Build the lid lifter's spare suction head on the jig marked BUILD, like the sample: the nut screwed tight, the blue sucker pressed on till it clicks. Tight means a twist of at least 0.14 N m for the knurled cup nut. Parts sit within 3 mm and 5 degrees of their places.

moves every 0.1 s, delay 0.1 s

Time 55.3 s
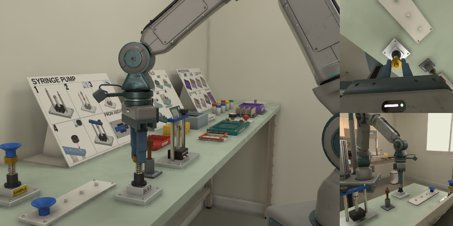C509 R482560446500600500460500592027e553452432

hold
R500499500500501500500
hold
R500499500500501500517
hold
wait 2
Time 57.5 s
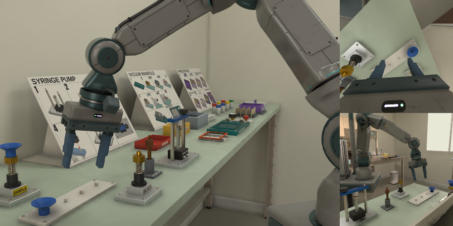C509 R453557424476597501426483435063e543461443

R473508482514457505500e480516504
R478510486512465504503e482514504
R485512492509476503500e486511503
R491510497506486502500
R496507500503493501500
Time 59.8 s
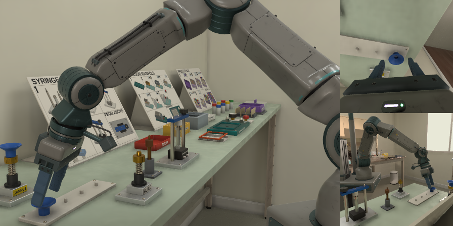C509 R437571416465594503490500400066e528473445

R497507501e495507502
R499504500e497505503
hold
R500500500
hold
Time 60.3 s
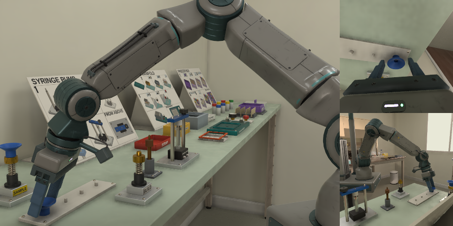C509 R436575416465594503490500400066e526476446

R500500500500500500473
R500500500
hold
hold
hold
hold
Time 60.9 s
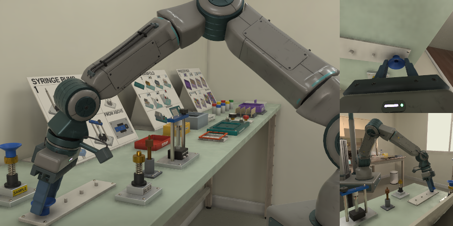C509 R436575416465594503491500400045e526476446

R500491500500501500490
R501481501500502500500
R506467504500504500500
R513459509500505500500
R521454514500506500500e533474499
R527456518500507500500e538473500
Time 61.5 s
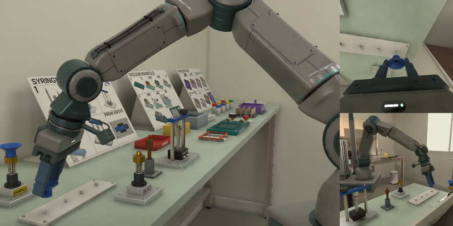C509 R438564418465594505486500401045e532470444

R533461521500508499500e542473499
R538467524500508499500e544473496
R542477527500507499500e546476495
R545486529500507500500e547478493
R547494530499507500500
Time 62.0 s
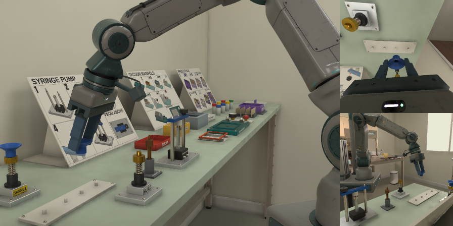C509 R457545431466594510472500404045e558454442

R547498530499506500500
R543501528500505499500
R537503524500505499500e529491491
R526505517500504499500e519495495
R516506511500503500500e510498498
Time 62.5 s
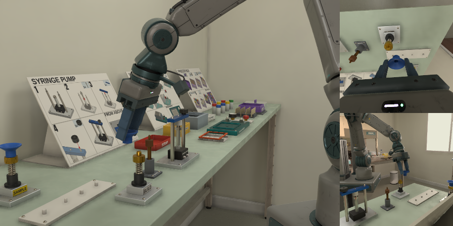C509 R477545443467594513464500407045e573448438

R507506505
R502504501
R501502500
R500501500
hold
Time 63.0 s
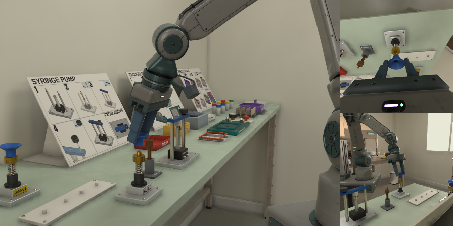C509 R481547446468594513461500408045e576448437

hold
hold
R500505500
R500510500501500500500
R500512499
R500510499
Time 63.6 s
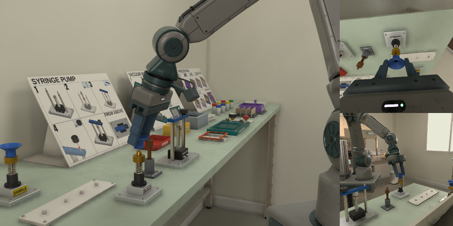C509 R481549446468594514461500408045e575448438

R501509500
R500509500
R499508500
hold
R500501500
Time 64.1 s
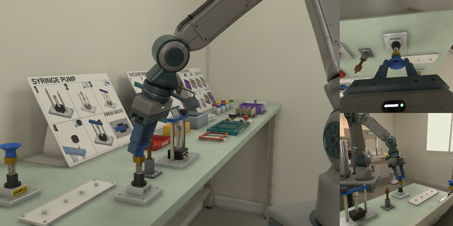C509 R481553446468594514461501408045e572449438

R500498500
hold
hold
R500500500
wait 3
R500500500500500500521
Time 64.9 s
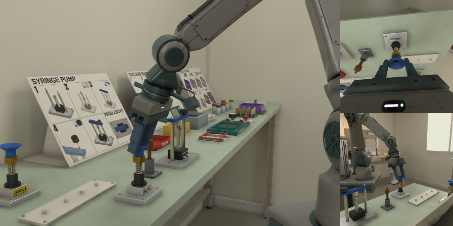C509 R481553446468594514461501408045e573449438

hold
hold
hold
R501499500
R502493499
R503484498
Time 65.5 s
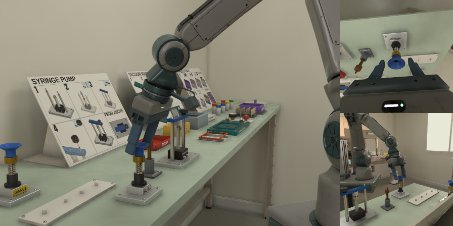C509 R481553446468594514461501408066e573448438

R504471497
R507461497e523491482
R509457496e526492482
R509459496e525495486
R506468497
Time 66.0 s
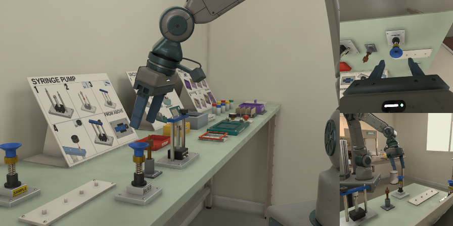C509 R484536445468594514461501408066e582445431

R504478499
R502489499
hold
hold
hold
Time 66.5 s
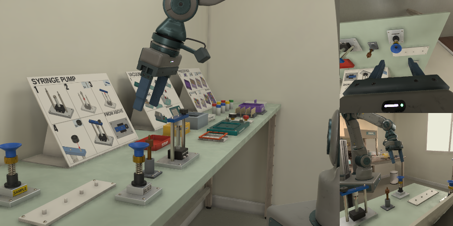C509 R486528444468594514461501408066e588444429

hold
hold
hold
hold
hold
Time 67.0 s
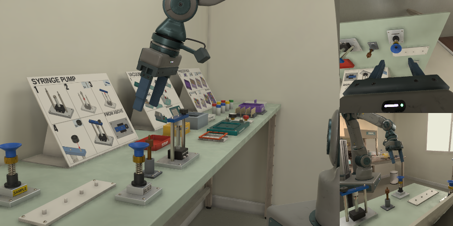C509 R486528444468594514461501408066e588444429

hold
hold
hold
hold
hold
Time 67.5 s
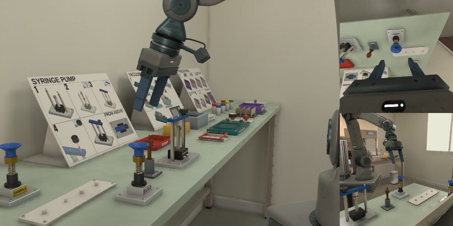C509 R486528444468594514461501408066e588444429

done
